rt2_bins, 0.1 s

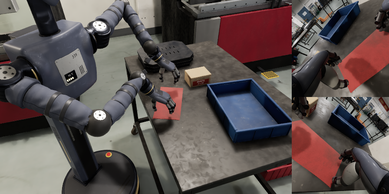R 400 238 903, 1 1 -100, 88 48 1, 60, tips 15 9 125, 21 84 126, 4 84 125, -12 85 122, -28 87 109. L 323 445 925, 1 0 -100, -98 -22 -1, 60, tips 15 -9 125, 21 -84 125, 4 -84 125, -13 -85 122, -27 -87 109. Camera 810 -461 1616, -46 64 -61, 84 54 -8

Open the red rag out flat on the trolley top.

0 128 128 128 128 128 128 97 128 128 128 128 128 128 128 128 128 128 128 128 128 128 128 128 128 128 128 128 128 97 128 128 128 128 128 128 128 128 128 128 128 128 128 128 128
